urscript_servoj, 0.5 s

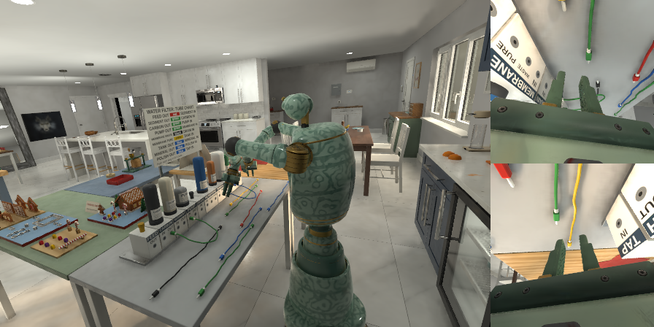R joints 113 32 -130 96 -130 93 -70, 533 -299 112, 15 -47 -87, 95 30 0, 24. L joints 109 -4 -127 75 -116 98 -63, 534 71 113, 18 47 -87, -95 31 -2, 24. Torso joints 313. Base. Camera -144 1162 654, 42 -86 -27, -91 -42 -8
servoj([1.9696, 0.5622, -2.2736, 1.6840, -2.2771, 1.6257, -1.2176]) # right
rq_move(199) # right
servoj([1.9089, -0.0696, -2.2174, 1.3028, -2.0192, 1.7082, -1.0983]) # left
rq_move(199) # left
set_torso([0.313])
set_base([0.000, 0.000, 0.0000])

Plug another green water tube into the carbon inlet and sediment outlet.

servoj([1.9214, 0.5404, -2.2513, 1.6082, -2.2139, 1.7285, -1.0590]) # right
servoj([1.8619, -0.0740, -2.2174, 1.2282, -1.9649, 1.8042, -0.9441]) # left
set_base([0.000, 0.000, 0.0001])
